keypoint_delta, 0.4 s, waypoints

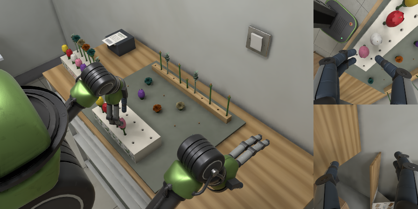R 186 675 439, 73 47 50, 34 -88 33, 126, tips 0 -75 146, 12 74 147, -12 74 147. L -189 744 705, 0 100 0, 28 0 96, 43, tips 0 30 145, 12 -30 146, -12 -30 147. Base. Camera 909, -6 70 71, 100 8 0

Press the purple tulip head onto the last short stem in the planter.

R500500500i500500500m500500500 L517486582498500495501500503t500500500i500500500m500500500 B500500500
